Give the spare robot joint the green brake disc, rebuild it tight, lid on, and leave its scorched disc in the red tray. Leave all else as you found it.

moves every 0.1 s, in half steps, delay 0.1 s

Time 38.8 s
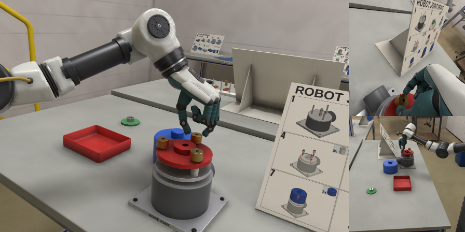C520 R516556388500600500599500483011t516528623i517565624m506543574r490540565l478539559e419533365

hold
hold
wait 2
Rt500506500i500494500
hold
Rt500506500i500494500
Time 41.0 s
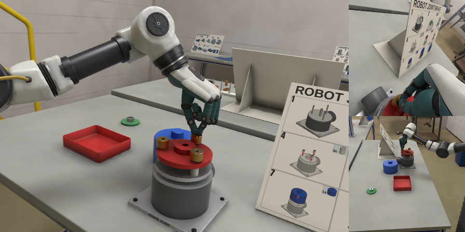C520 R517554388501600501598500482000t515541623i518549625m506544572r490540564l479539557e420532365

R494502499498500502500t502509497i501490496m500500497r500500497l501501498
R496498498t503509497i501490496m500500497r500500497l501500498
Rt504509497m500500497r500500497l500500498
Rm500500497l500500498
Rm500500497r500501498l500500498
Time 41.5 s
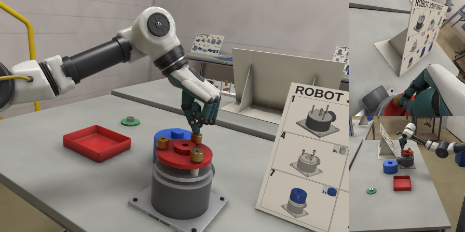C520 R516555388499600500598501482000t511547621i519542622m506544568r490540559l479540554e420532365

Rm500500497r500501498l500501498
Rt505503499m500500497l500501498
Rm500501498r500501499
Rm500501498r499501499l500501499
hold
R496494500t505500500i500502500m500500501r500501500
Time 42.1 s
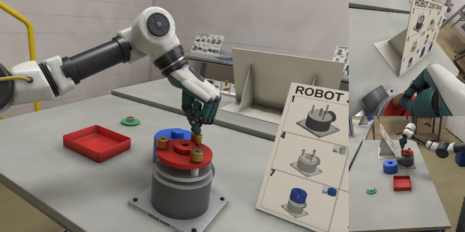C520 R516555388500600500598500482000t511548620i519540621m506545563r490542557l479541551e420532365

R496490504t504488503i497515504m500499505r500500503l500499502
Rt504475504i496529505m500499506r501497506l500498506
R496492502t504473504i496532505m500498508r500498508l500498504
Rt505477503l500499505
Rm500499504r500500504l500499504
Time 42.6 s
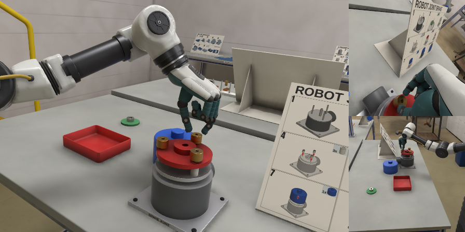C520 R516554389500600500598500482015t514526624i515568626m506543571r490540563l479540556e420531366

Rr500500502
Rm500501502
hold
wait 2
R496502498
R496510496500498500500
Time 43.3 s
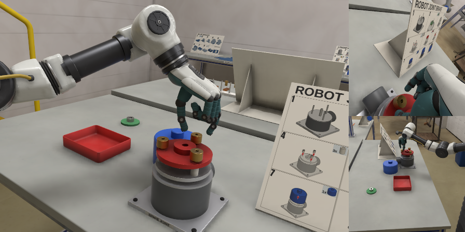C520 R516554389500600500598500482024t515520624i515574626m506543574r490540566l479539560e420531366

R496514496
R496514496
R496512498502500500500
R496510498
R496506498
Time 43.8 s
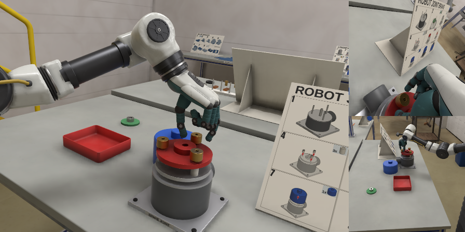C520 R516558388499600500599501483024t515520624i515574626m506543574r490540566l479539560e419534365

hold
hold
R498494500
hold
hold
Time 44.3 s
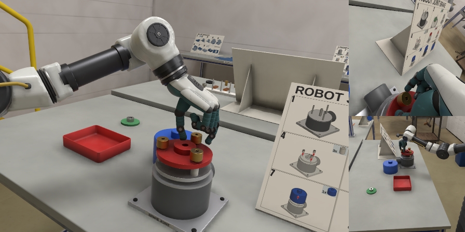C520 R516559388499600500599501483024t515520624i515574626m506543574r490540566l479539560e419534364

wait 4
R496498500
hold
hold
hold
Rt500506500i500493499
Rt500512500
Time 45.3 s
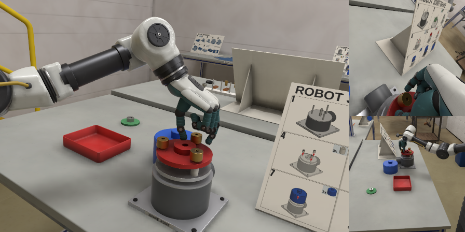C520 R516559388499600501599501483024t515520624i515574626m506543574r490540566l479539560e419534364

Ri500494500
Rt500503500i500496500
Rt500503500i500496500
Rt500501500i500498500
Rt500506499i500495499m500500498r500501498l500501498
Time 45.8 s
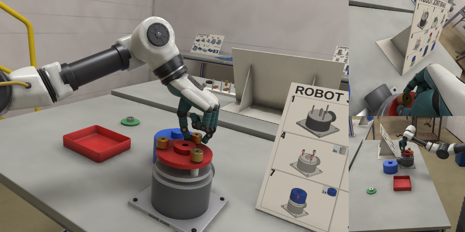C520 R516559388499600501599501483011t515529624i515566625m507543574r490540566l478539560e419534364

Rt500502499i500498499m499500500r500501500l501500500
Rt500506498i500493498m500500498r500500498l501500499
Rt501507498i501493498m500500497r500500497l501500497
Rt500507499l501500497
Rm499500497r500500497
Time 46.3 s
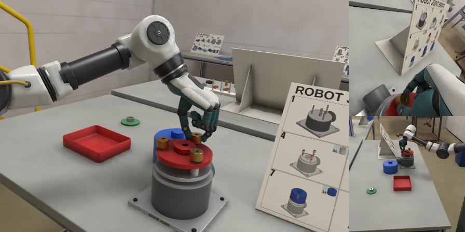C520 R517558388500600501599500483007t516531624i516561624m507544572r490540563l479539557e419534364

Rm499500497r500500497l501501498
Rl500500498
Rm500500497r500500497l500500498
Rm500500497r499501498l500501498
Rm500500497
Rm500500497r499501499
Rr500501499l500501499
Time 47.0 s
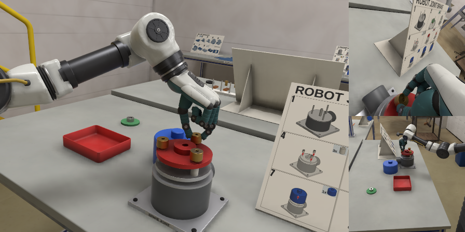C520 R517557388500600501599500483008t516530624i516561624m507545567r490541558l478540553e419533365

Rm500499498
Rr500501499
hold
hold
Rm499500499
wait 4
R498498500500500500500
hold
R498500502
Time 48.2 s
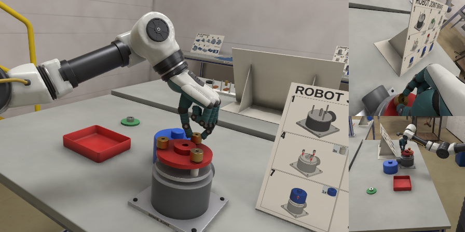C520 R517556387501600501598500483008t516530624i516561624m506545565r490542557l477541552e419533364

hold
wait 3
Rt500502500
Rt501500500i499501501m500500501r500500501
Rt500495501i499506502m500499505r500499504l501499503
Rt500489501i499511502m500498508r500498507l501499505
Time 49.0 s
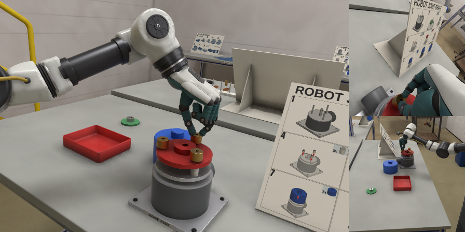C520 R517555387501600501598499482000t515536623i517558623m507545564r490542557l477541552e420532365

Rt499489501i499511501m499499508r500498507
Rm499500505r500499505l501499504
Rl501499503
hold
hold
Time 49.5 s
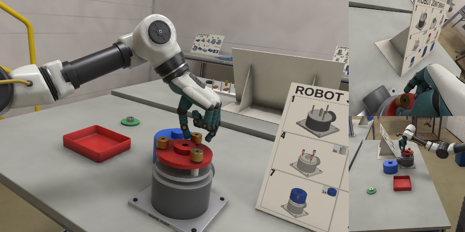C520 R517558388500600501599500483018t515524624i515570625m506543574r490540566l479539559e419533365

hold
hold
hold
hold
hold
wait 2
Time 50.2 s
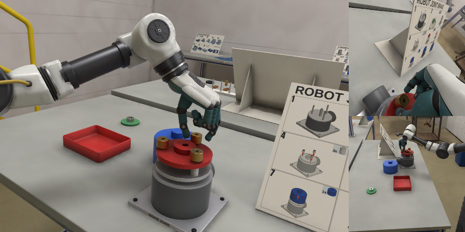C520 R517557388500600501599500483018t515524624i515570625m506543574r490540566l479539560e419533364

hold
Rt500504500i500497500m500500499r500500499l500500499
Rt500502500m500500501r499500500l501500500
Rt500504500m501500500r500500499l500500499
Rt500499500i499500500m500500501r500500501l500500501
Rt501504499i500496499m500500499r500500499l500500499
Rt500499500i499500500m499500500r500500501l501500501
Rt500504499i500496499m500500499r500500499l501500499
Rt500506499i500495499m500500497r500500497l501500497
Rl501500497
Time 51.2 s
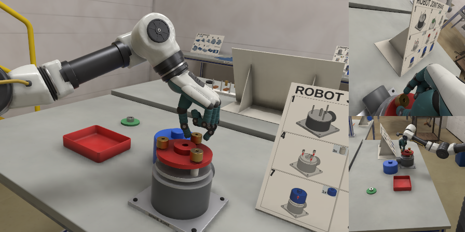C520 R517557388500600501599500483012t515527624i516566625m506543573r490540566l479539559e419533364

Rm500500497r500500497
Rt500497501i499504501m499500503r500500503l500500503
hold
hold
hold
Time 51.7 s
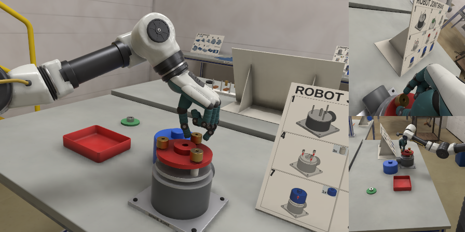C520 R517557388500600501598500483014t515526624i515567625m506543573r490540566l478539559e419533365

R496494498
hold
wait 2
Rt500502500
Rt500506499i500495499m500500499r500501498l501500499
Rt500501500i499500500m500500501r500501500l501500500
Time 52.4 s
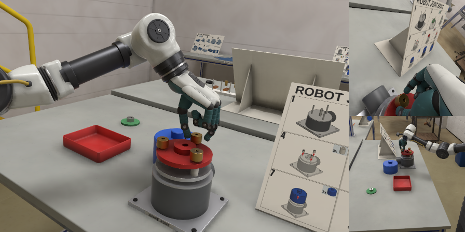C520 R517557388500600501599500483015t515526624i515568625m506543574r490540566l478539560e419533364

Rt500505499i500496499m500500499r500500499l500500499
Rt500507499i500495499m500500497r500500497l500500497
Rl501500497
Ri500496499m500500497r500500497l501501497
Rt500506498i500496499m500500497r500500497l501501498
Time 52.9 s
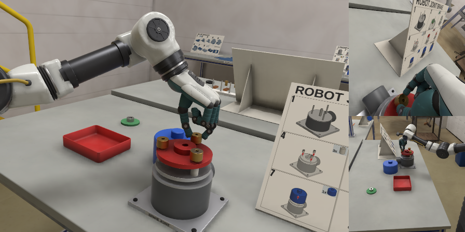C520 R517557388500600501598500483009t516530624i516563625m507543571r490540563l479539557e419533364

Rm500500497l501501498
Rt500505499m500500497r500500497l500500498
Rm499500497l500500498
Rr499501498l500500498
Rm499501498l500501498
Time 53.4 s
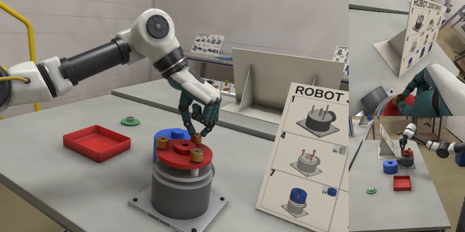C520 R517555387501600501598500482002t516535623i516560624m507543566r490540559l478540553e420532364

Rt500499501i500501501l501501499
Rt499498501i499502501m500500501r500501500l501500501
Rt499497501m500500503r500500501l501499502
Rt499496501i499504501
Rt500488503i499514503m500500503r500500502l501500501
Rt500474503i499529502m499500504r500500503l501500501
Rt501467500i500533499m499500505r500499504l501500503
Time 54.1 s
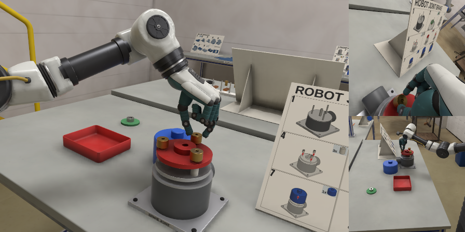C520 R517556388500600501598500483013t515528624i515567626m507544568r490541560l478540554e420532365

Rt500468497i500528496m500500505r500500502l500500502
Ri501516496r500500502l500500502
Rr500500502l500500502
Rt500497499
Ri500501500r500500502l500499502
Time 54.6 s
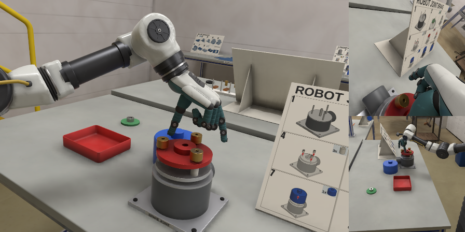C520 R517557388500600501599500483070t515489623i515605624m506544574r490541564l479540557e419533364

hold
Rt500506501i499494502r500500501
R492492501t500516501i499482499
R488490503498498502500t500516498
R488492503t500513494i500488493
Rt500511488i501488484
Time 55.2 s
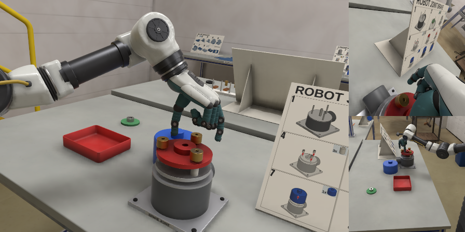C520 R516557388500600500599500483050t515502624i514589624m507544574r490540566l479539559e419534364

Rt501510485i502489485
Rt502512488i502490490
Rt500503497i500500499
Rt499500498i500498500
Rt500501499
